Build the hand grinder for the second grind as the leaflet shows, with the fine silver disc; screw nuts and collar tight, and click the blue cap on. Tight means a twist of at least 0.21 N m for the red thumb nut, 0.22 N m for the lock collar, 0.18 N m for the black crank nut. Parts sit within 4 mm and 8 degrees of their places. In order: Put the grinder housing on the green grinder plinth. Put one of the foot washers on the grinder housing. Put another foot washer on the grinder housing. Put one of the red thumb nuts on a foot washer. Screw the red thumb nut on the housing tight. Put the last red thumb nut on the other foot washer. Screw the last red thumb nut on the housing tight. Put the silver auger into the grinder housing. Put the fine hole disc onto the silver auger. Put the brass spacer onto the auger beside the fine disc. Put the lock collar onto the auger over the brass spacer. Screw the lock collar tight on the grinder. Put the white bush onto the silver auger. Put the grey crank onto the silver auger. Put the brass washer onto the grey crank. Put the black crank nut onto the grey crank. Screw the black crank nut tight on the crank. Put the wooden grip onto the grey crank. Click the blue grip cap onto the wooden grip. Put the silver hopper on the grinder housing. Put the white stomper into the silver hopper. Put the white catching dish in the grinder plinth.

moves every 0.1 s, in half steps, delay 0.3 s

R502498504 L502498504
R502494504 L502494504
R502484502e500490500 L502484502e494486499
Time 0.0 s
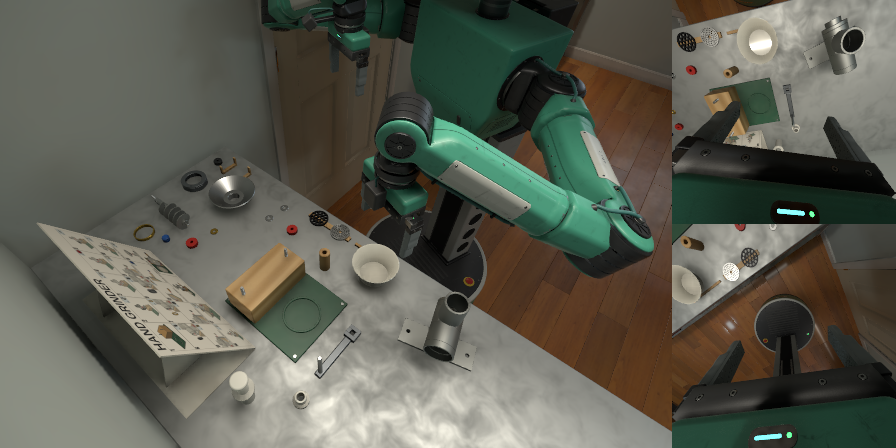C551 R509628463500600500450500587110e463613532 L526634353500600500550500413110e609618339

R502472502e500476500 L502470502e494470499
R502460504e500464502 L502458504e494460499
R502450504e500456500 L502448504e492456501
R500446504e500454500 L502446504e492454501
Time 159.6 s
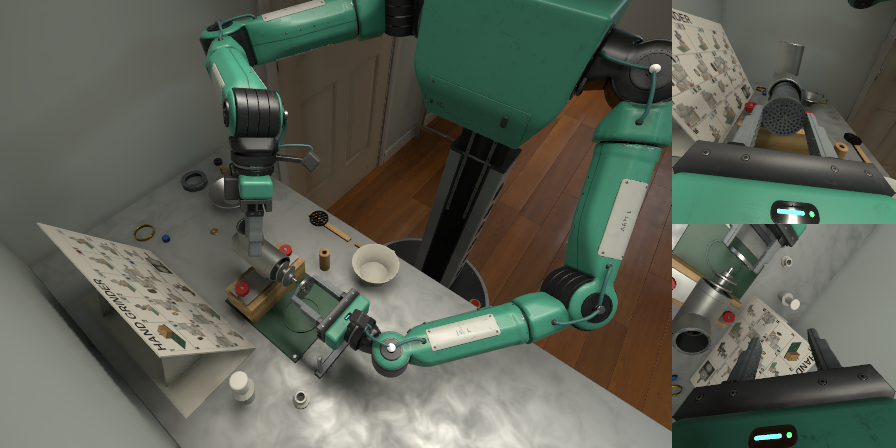C551 R468634343492589455528458414060e444603455 L487677348422500563563499578053e619661337

L499500508
L495500514
L492500515
L493500511
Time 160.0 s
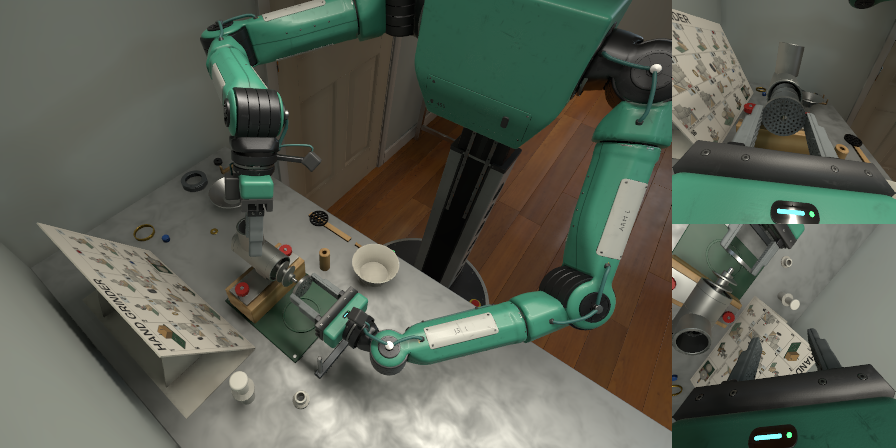C551 R469634343492589455528459414060e445603455 L487677348422500563563500578053e619661337

L497498508
L499498506
L499498506
L499500506
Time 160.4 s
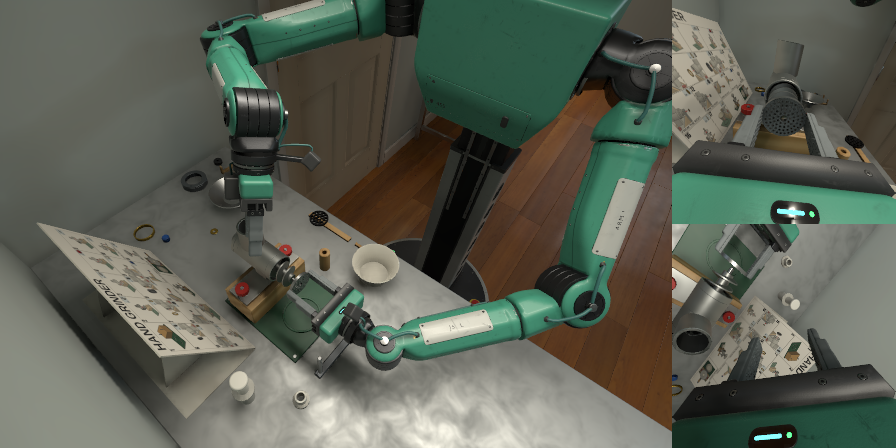C551 R468634343492589455528458414060e444603455 L485677351422500563563500578053e617661338

hold
L500498502
L498496502
L498496504
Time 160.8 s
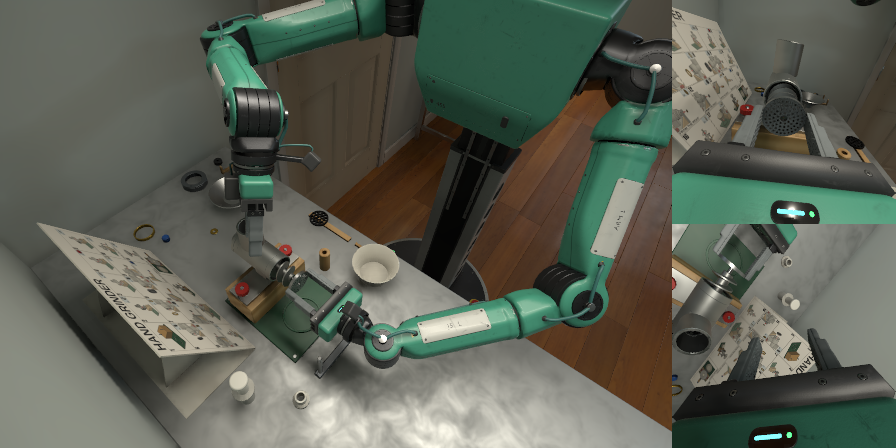C551 R469634343492589455528459414060e445603455 L484678352422500563563500578053e617662338

L498496504
hold
L500496504
L499496506
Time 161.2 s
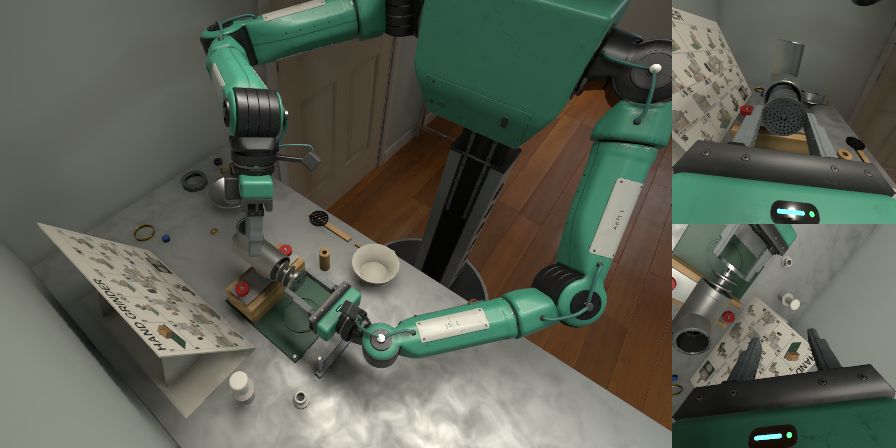C551 R468634343492589455528459414060e445603455 L483677352423500563563500577053e616662339

hold
L500500504
hold
hold
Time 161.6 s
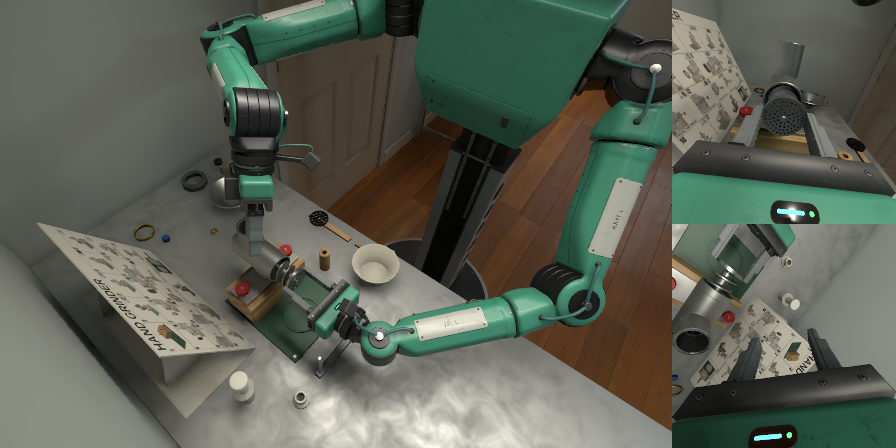C551 R468634343492589455528459414060e444603455 L483677353422500563563500578053e616662339

hold
L504498500498498500514
L504498500498498500512
L504498500500500500500
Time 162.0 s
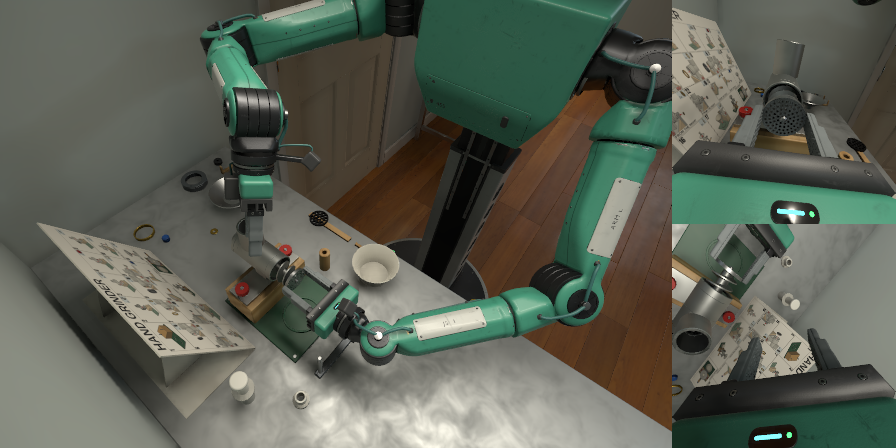C551 R468634343492589455528458414060e444603455 L482678353422500563563500578053e615662339

hold
L506500499
L513504493
L519506488
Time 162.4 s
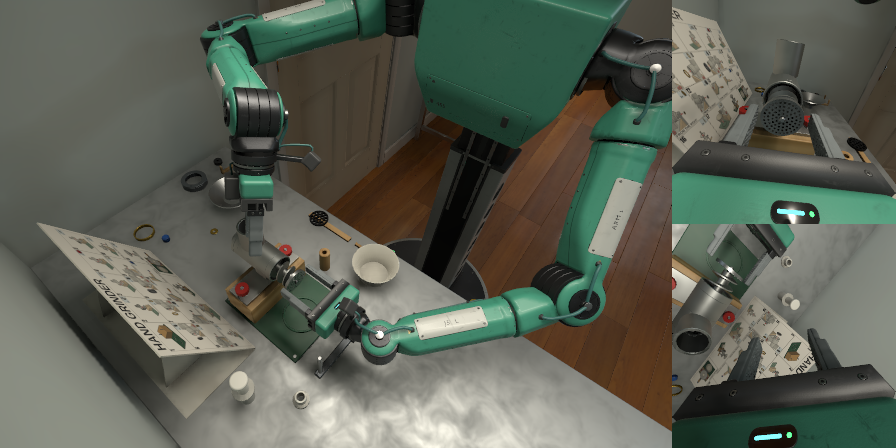C551 R469634343492589455528458414060e444603455 L483678353422501563563500578065e616662339

L519504488
L513502493
L506500499
hold
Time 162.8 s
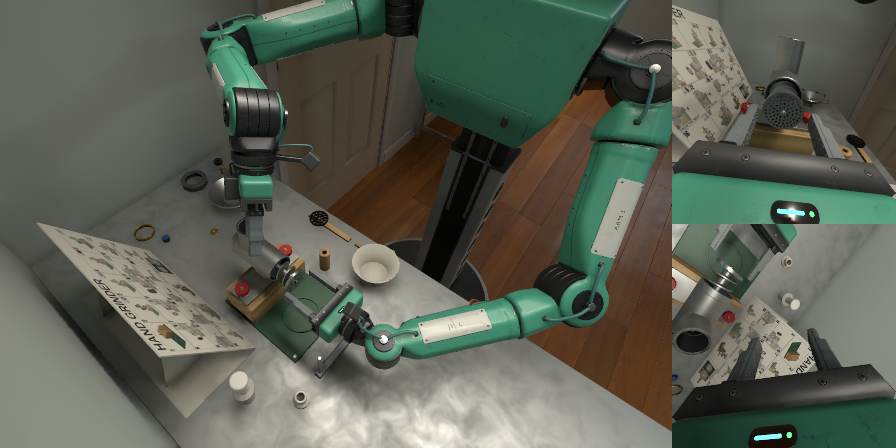C551 R468634343492589455528458414060e445603455 L485679351422501563563500578065e617662339

L502498500500500502460
L502498500500500502460
L502498500500500500460
L502496500500500500470
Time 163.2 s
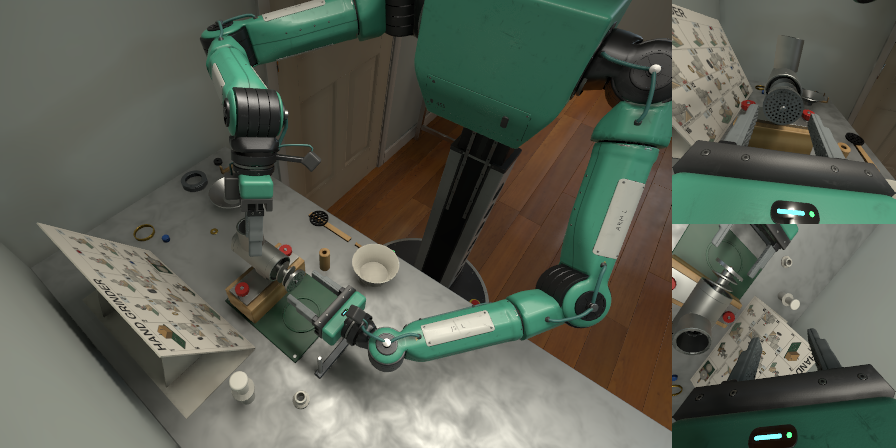C551 R468634343492589455528458414060e445603455 L486679350422500563563500578051e618662339

hold
L502498502
L500498504
L493498509
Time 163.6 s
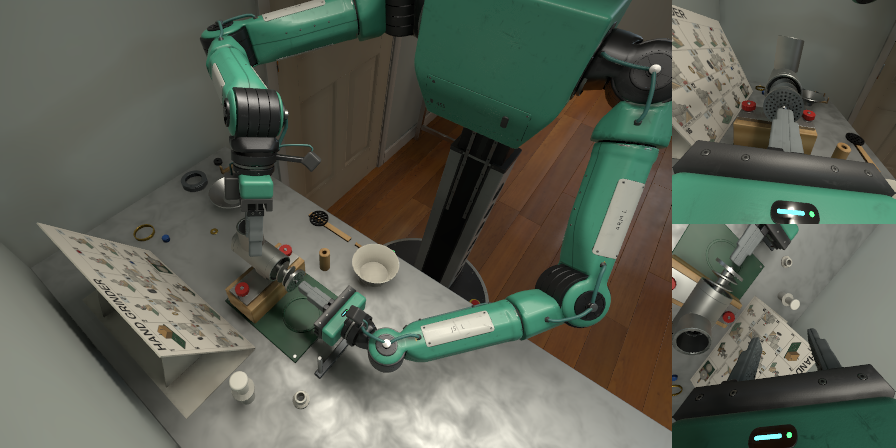C551 R469634343492589455528459414060e445603455 L486679350422500563563500578000e618662339

L485498515
L480498518
L478498520
L478498522
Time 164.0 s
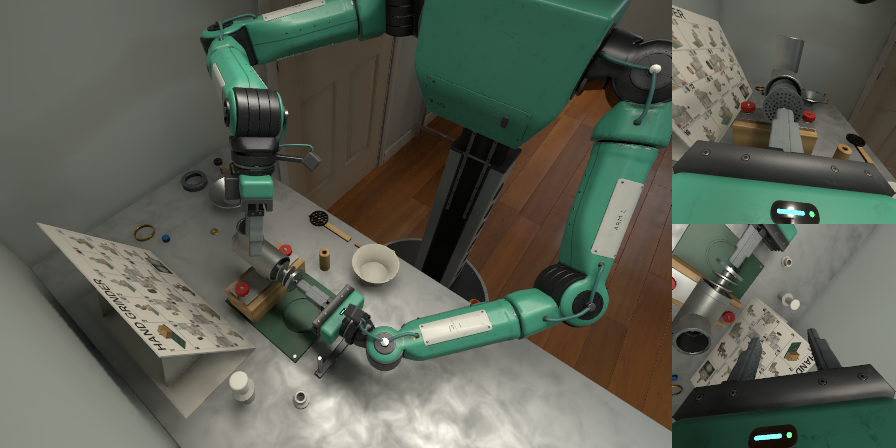C551 R469634343492589455528459414060e445603455 L484679352422500563563500578000e616662339

L480498522
L482500518
L484498519
L486496515
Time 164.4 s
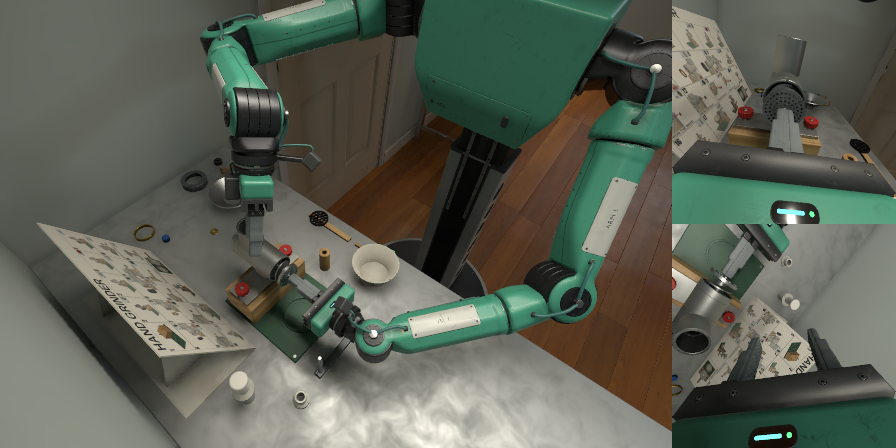C551 R469634343492589455528459414060e445603455 L479679356422500563563500578000e612662341

L491494511
L493492507
L493490507500500500515
hold
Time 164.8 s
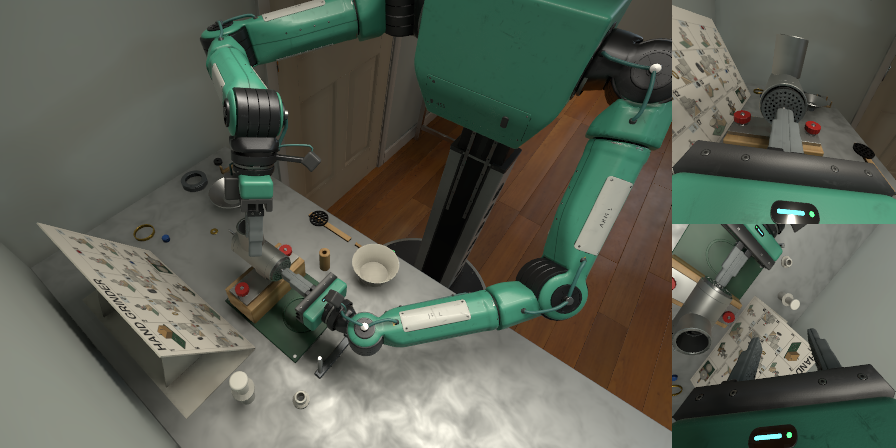C551 R468634343492589455528459414060e445603455 L476679358422500563563500578000e609662342

hold
L500498502
hold
L500496504
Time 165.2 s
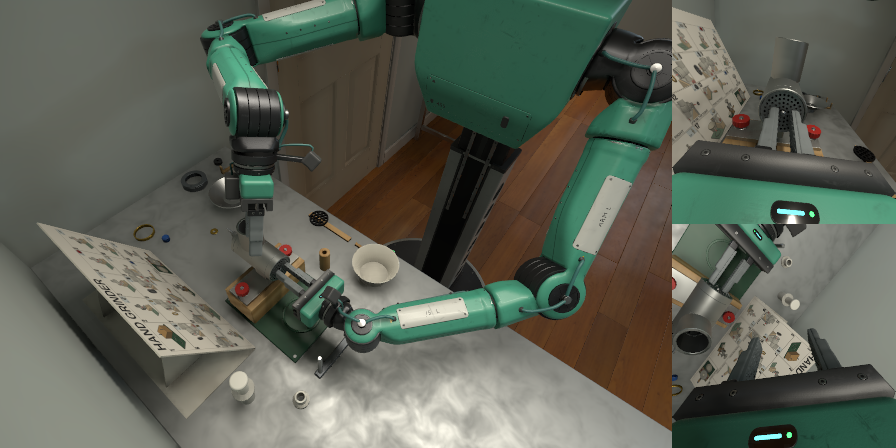C551 R469634343492589455528458414060e445603455 L475678359422500563563500578015e608662342

L497496506
L495494508
L495496506
L498496504
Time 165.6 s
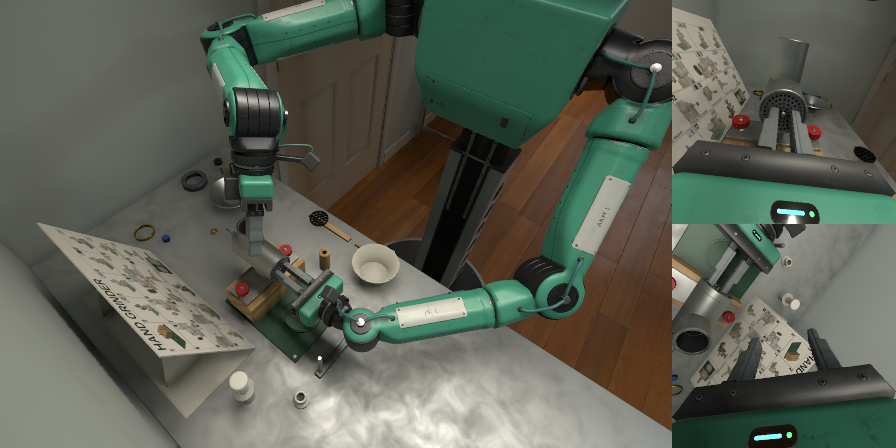C551 R468634343492589455528459414060e444603455 L474678360422500563563500578015e608662343

hold
hold
R478514518 L519496486504496498500
R450530537500504498491 L535494471512490497500
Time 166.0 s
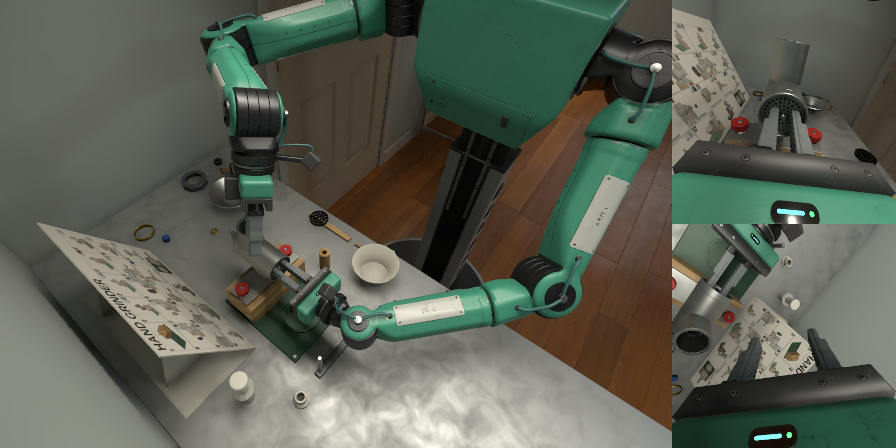C551 R469634343492589455528458414060e445603455 L473677360422500563563500578015e607662343

R426544555501520490500 L542492460535474491500
R413552566502540482491e493518570 L542486458559460488500
R406556573503558474500e495516572 L553480451572454485500
R406556573503568470492e498514564 L562474444576456485500
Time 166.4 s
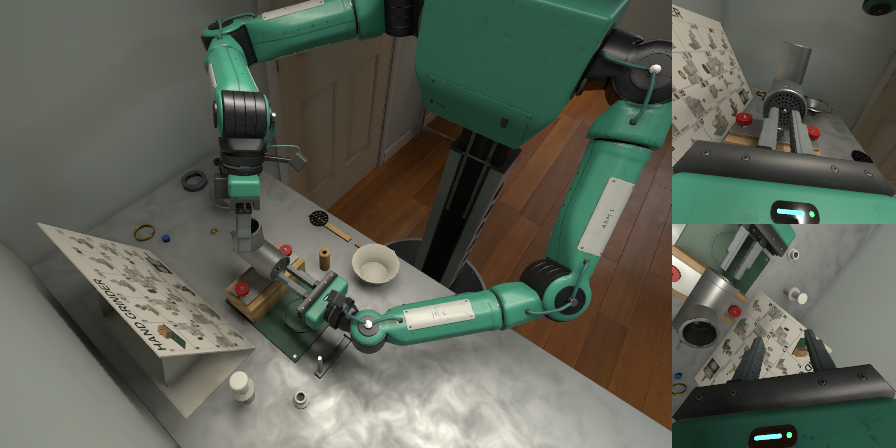C551 R459640350492589456522458412051e443606464 L479676355417496555555488583015e615665343

R404558573503572468500 L573470435580458486500
R405560571503574470493 L581466428582460486500
R407560569503574472500 L592464423576466481500
R407560569503574474493 L601466417569470477500
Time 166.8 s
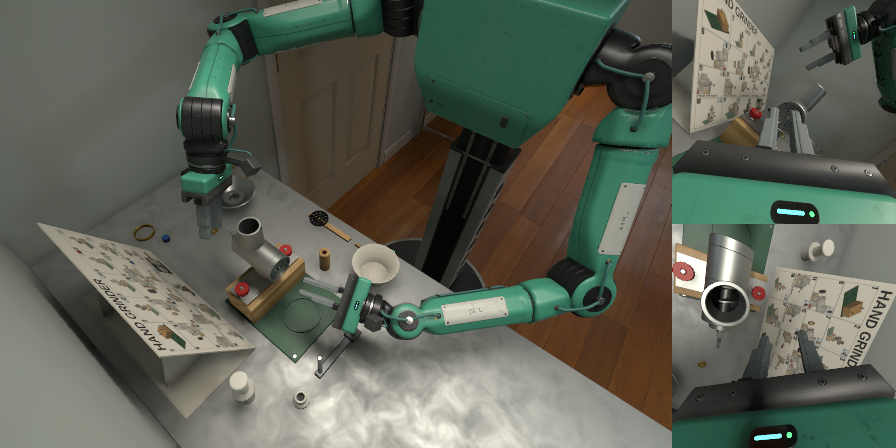C551 R437653365492592461469461413035e442609480 L491672343403486519524438575015e636673350

R405558569505576474500 L605468418557474469500
R405558569504576476492 L606470422552476465500e597372391
R405560569502574478500 L608470422555472467500e591376416
R407562569502574480495 L608468424563464476500
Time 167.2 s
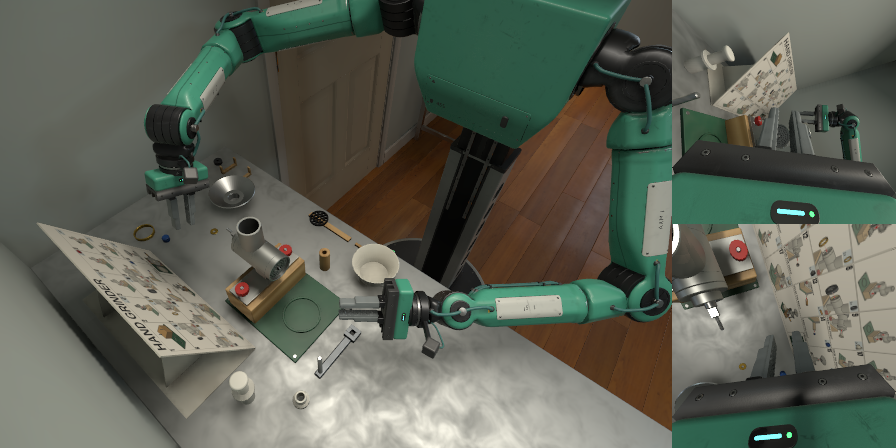C551 R416667380492595468421475444021e444613488 L512665326400501491496407536015e659661338

R405564567504576480500 L608462426570456483500
R405564563504574482500 L608460428571450489500
R406566561503570486500 L608464426571444493500
R410568561503564488500 L608466426571440493500
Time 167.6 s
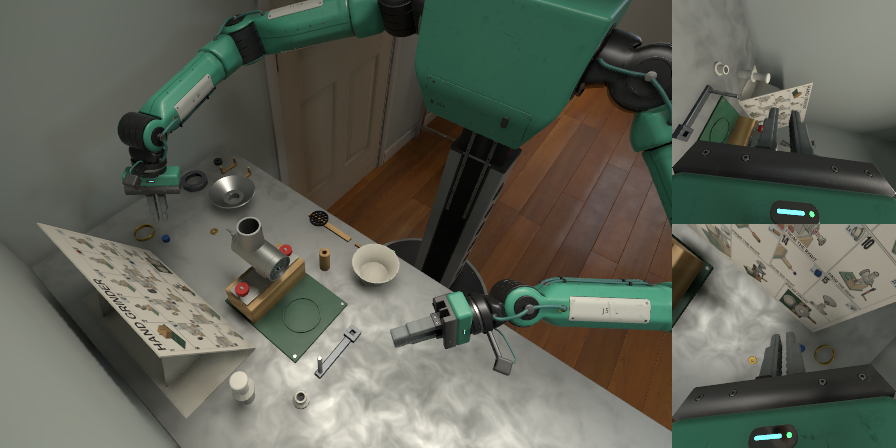C551 R395681395492597475400491496007e445616490 L535658309408529473474404486015e679639327

R420570556501542492500 L603466430569438497500
R433570550500516498500 L597468433566436498500
R457560532 L590470439566436500500
R481546514 L584472446566434504500
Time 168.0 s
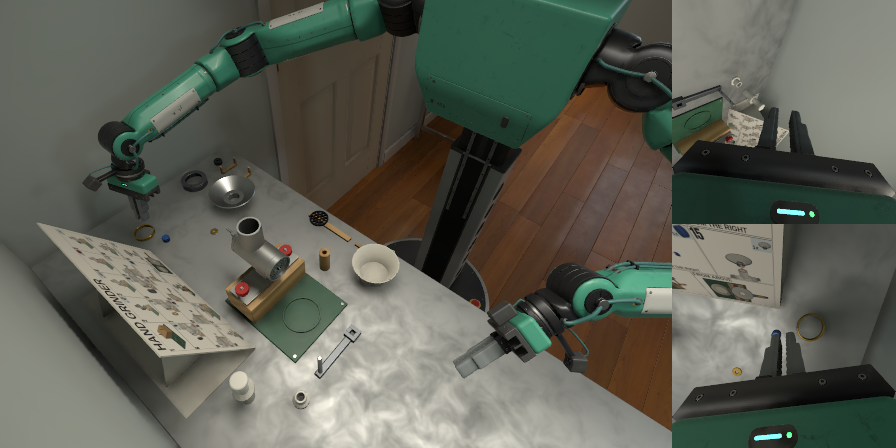C551 R376696408493598480408501540007e446621481 L558651294425551458490428431015e692625327

R496524502 L573478455568434507500
R502506500 L562484462568434507500
L549486471570436507500e485496486
L538490482570440507500e477502484
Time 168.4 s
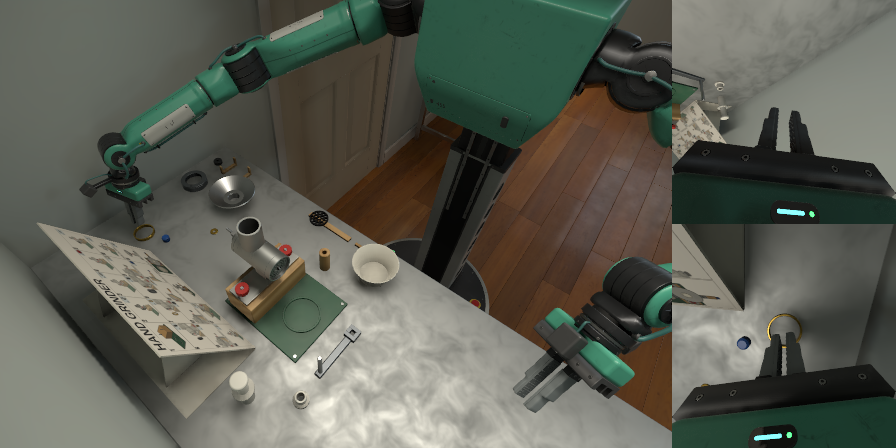C551 R369707412492598481409501541007e448625473 L576646283445572458531470410015e697616326

L523492492560450506500
L512496501546462503500
L506498503526478501500
hold
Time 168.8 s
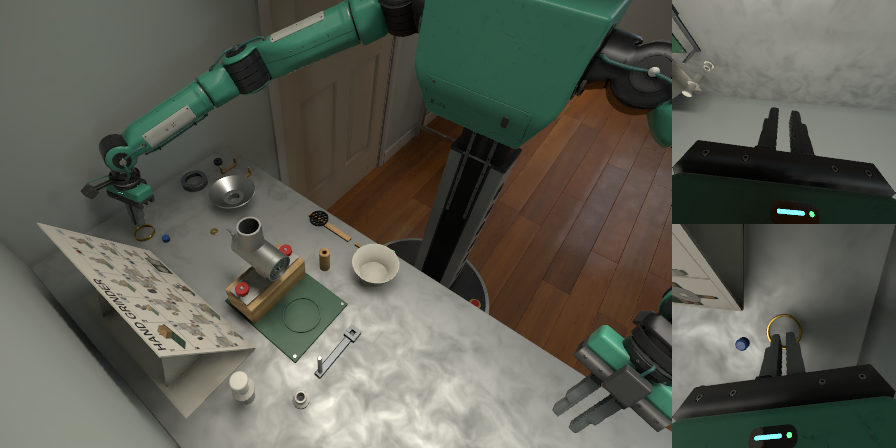C551 R369707412492598481408500540007e448625473 L584644279456587476568515428015e694615324

hold
hold
hold
hold
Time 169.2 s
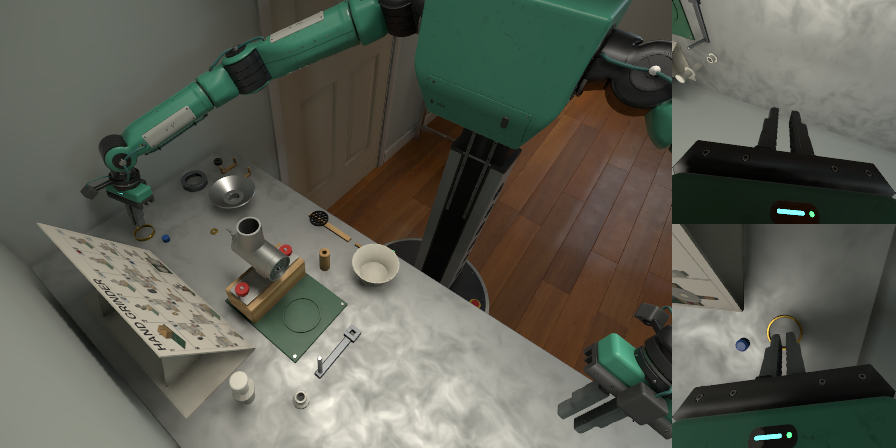C551 R369706412492598481408500540007e448625473 L585643279458589482575523438015e692616323

R500498500
hold
hold
hold
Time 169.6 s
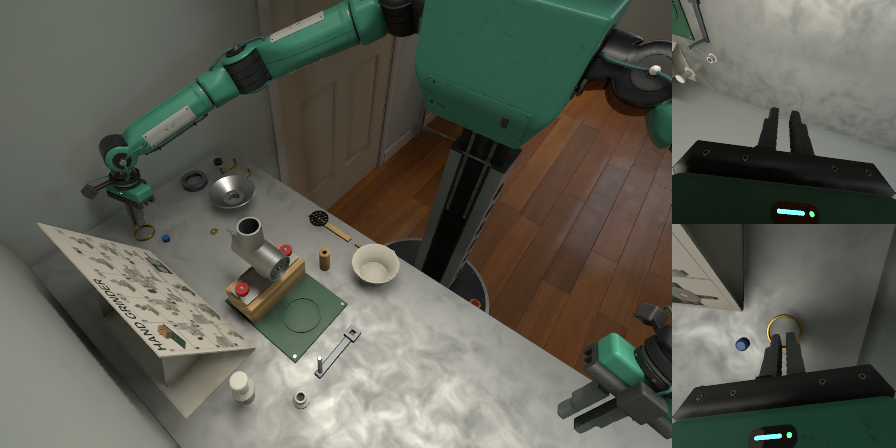C551 R369707412492598481408500540007e448625473 L585643279458589482575523437015e692616323

R504512504
R504526504
R504532502
R502530502
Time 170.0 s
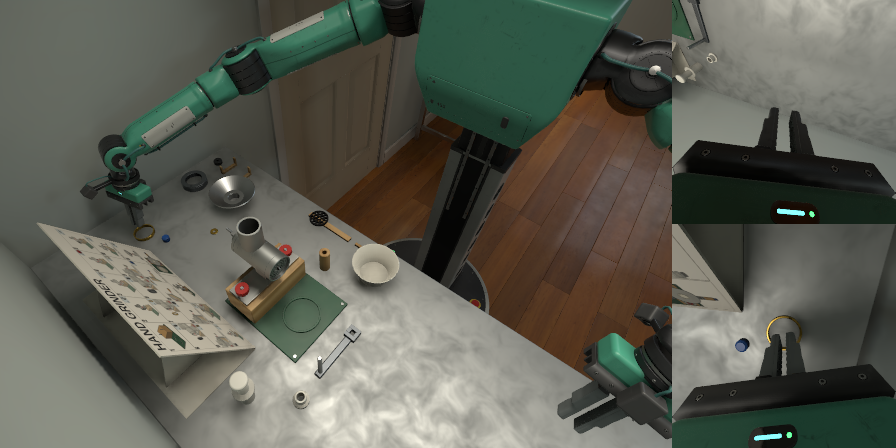C551 R369708412492598481408500540007e448625472 L585643279458589482575522437015e692616323

R502526500
R502520500500500500525
R504510500
R504504502
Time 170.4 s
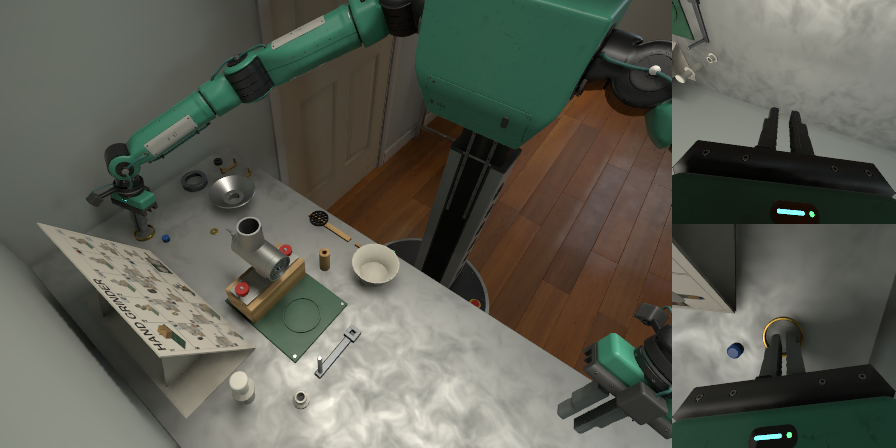C551 R369715412492598481408500540007e450628466 L585644279458589482575522437015e692616323

hold
hold
hold
hold
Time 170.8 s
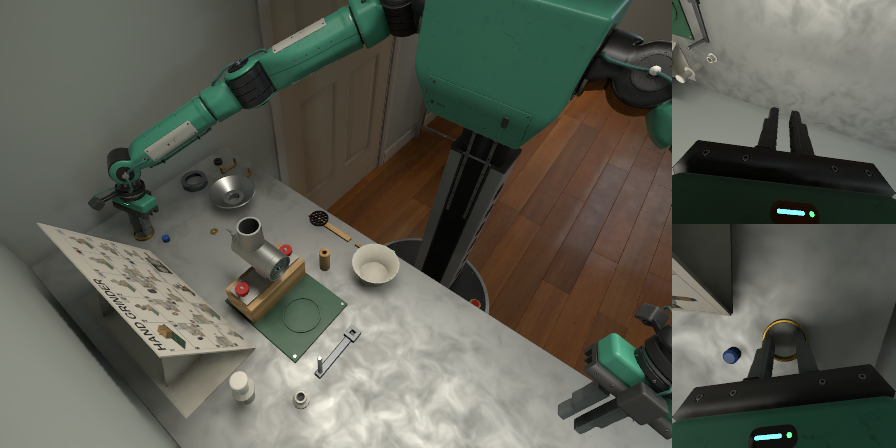C551 R369716412492598481408500540026e450629463 L585643279458589482575523437015e692616323

hold
R502476504
R506452503
R524442502
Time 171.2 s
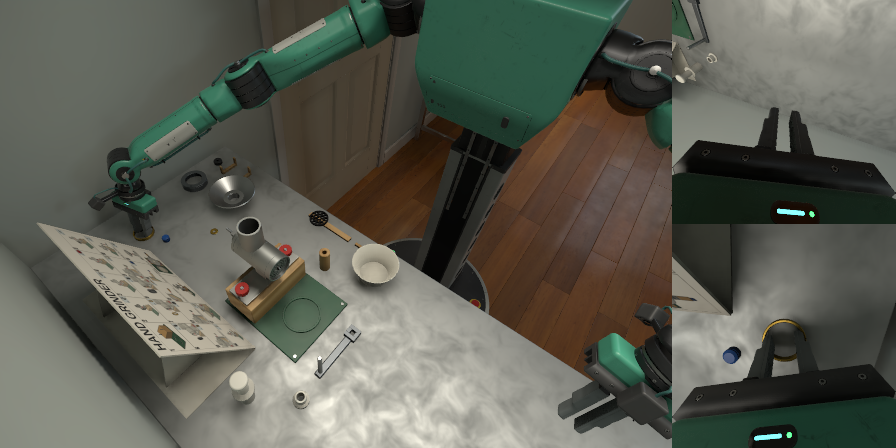C551 R369716412492598481408500540026e450629463 L585644279458589482575523437015e692616323

R552448499500498500500
R589460497502482500500
R617474491504464500500
R629482493506450501500
